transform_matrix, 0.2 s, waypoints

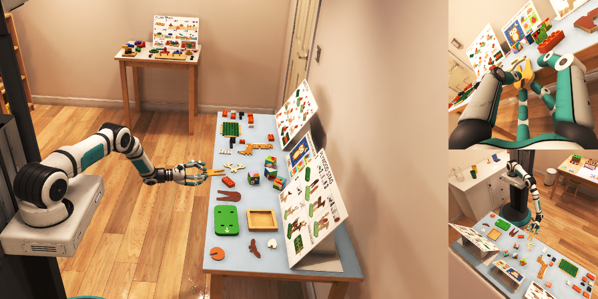R 504 608 6, 98 20 0, 0 0 -100, 26, tips 0 -18 146, 49 -16 147, 13 18 147, -13 18 147, -49 -16 147. Base. Camera 583 -864 1048, 1 85 -52, 100 2 5
matrix: 0.197 -0.004 0.980 0.504 -0.980 -0.002 0.197 0.608 0.001 -1.000 -0.004 0.006; gripper: 0.026; thumb: 0.000 -0.018 0.146; index: 0.049 -0.016 0.147; middle: 0.013 0.018 0.147; ring: -0.013 0.018 0.147; little: -0.049 -0.016 0.147
base: 0.000 0.000 0.000

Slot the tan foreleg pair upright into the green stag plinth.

matrix: 0.199 -0.004 0.980 0.522 -0.980 -0.002 0.199 0.612 0.001 -1.000 -0.004 0.006; middle: 0.013 0.018 0.146
